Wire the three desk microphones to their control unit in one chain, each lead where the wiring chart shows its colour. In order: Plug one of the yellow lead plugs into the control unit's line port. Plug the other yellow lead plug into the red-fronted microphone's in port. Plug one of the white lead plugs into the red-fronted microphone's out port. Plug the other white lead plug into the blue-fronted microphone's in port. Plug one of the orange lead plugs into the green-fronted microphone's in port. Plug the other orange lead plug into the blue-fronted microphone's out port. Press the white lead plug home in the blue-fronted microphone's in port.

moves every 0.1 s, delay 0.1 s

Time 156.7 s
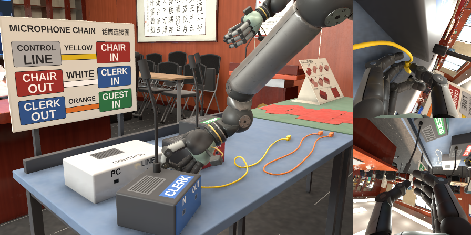C513 R548491570421560490530525408004t500488645i523510647m500510647r477510647e675450606 L488573435419554477451416475007t500504640i523474646m500479650r477520612e564476399

hold
L501498500
hold
hold
L499499503499501501500
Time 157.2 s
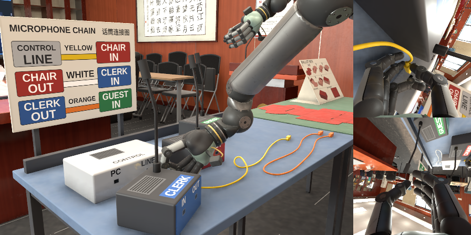C513 R548492570421560490530525408004t500488645i523510647m500510647r477510647e675450606 L488573435419554478451416475007t500504640i523474646m500479650r477520612e564476399

L497498506498502503500e498506505
L496498508498502504500e499509505
L497498508499501503500e500509505
hold
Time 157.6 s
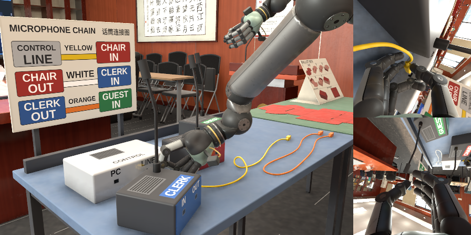C513 R548492570421560490530525408004t500488645i523510647m500510647r477510647e675450606 L486573438416550479454414478007t500504640i523474646m500479650r477520612e563478400

L500498501
hold
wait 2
L500499500
L499499501e500505499
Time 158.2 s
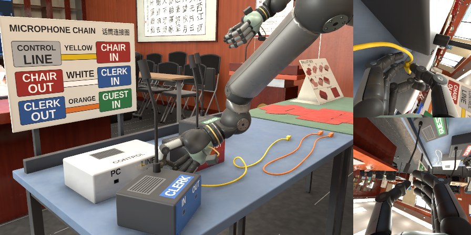C513 R548492570421560490530525408004t500488645i523510647m500510647r477510647e675450606 L486573438416550479454414478007t500504640i523474646m500479650r477520612e563479400

L499498502e501507497
L499498501e502507498
L499499502e501506501
L498500503e500506502
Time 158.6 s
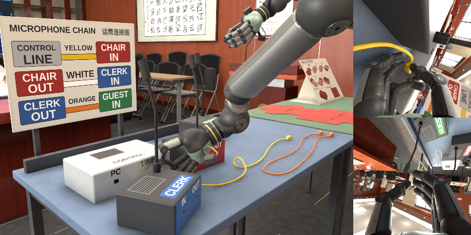C513 R548492570421560490530525408004t500488645i523510647m500510647r477510647e675450606 L485573439416550479454414478007t500504640i523474646m500479650r477520612e564481399

L498499504e501507502
L498498503e500505501
Le500503501
hold
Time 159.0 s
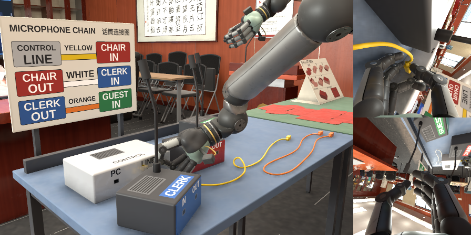C513 R548491570421560490530525408004t500488645i523510647m500510647r477510647e675450606 L484573440416550478454414478007t500503640i523474646m500479650r477520612e564483398

L500499501
L500499501500500501500
hold
hold
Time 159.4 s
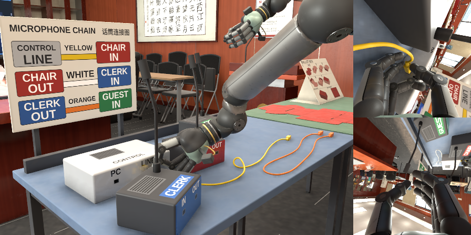C513 R548492570421560490530525408004t500488645i523510647m500510647r477510647e675450606 L484573440416550478455414478007t500503640i523474646m500479650r477520612e564483398

Lt500502501i500490500m500490500
Lt500504502i500488500m500487500
Lt500505503m500487500
Lm500488499
